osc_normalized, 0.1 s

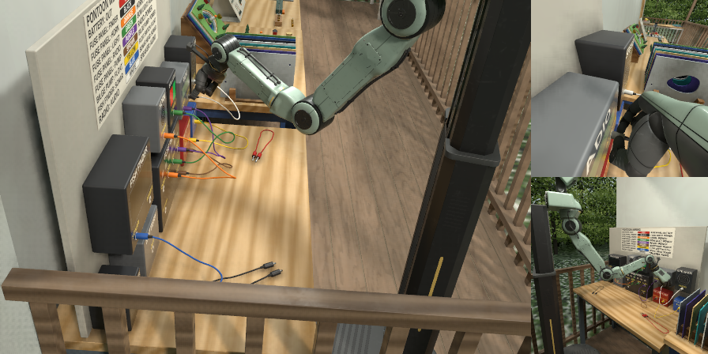R 727 -265 199, 42 24 -87, 17 -97 -18, 0, tips 23 42 128, 25 68 132, 8 54 76, -14 51 67. Base. Camera 79 1264 964, 20 -82 -54, -96 -28 6

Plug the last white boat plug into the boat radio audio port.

[0.009, -0.001, -0.001, 0.000, 0.000, 0.000, 1.00, 0.000, 0.000, 0.000, 0.000, 0.000, 0.000, 0.000, 0.000, 0.000, 0.000, 0.000, 0.000, 0.000, 0.000, 0.000]
